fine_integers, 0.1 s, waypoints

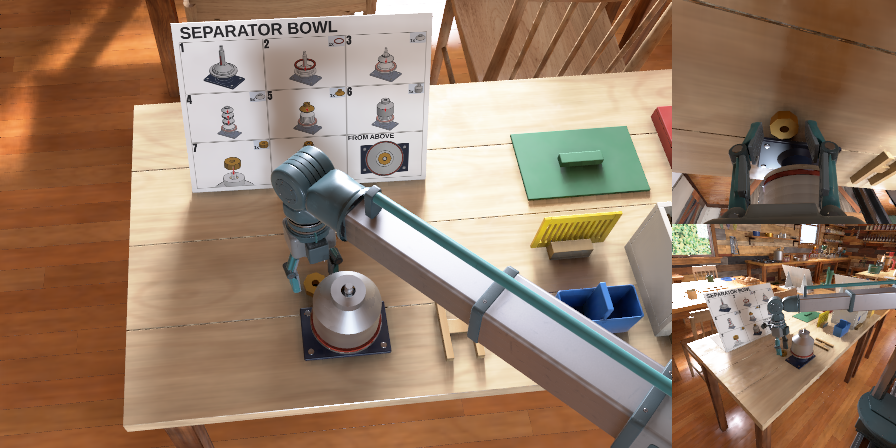R 599 -570 830, -5 20 -98, -97 -24 0, 54. Camera 652 -24 1942, -8 -50 -86, -99 11 2
59929,-57044,83034,-23583,18522,2461,5357

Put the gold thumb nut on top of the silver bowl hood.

59934,-56877,82115,-23636,18445,2499,5354
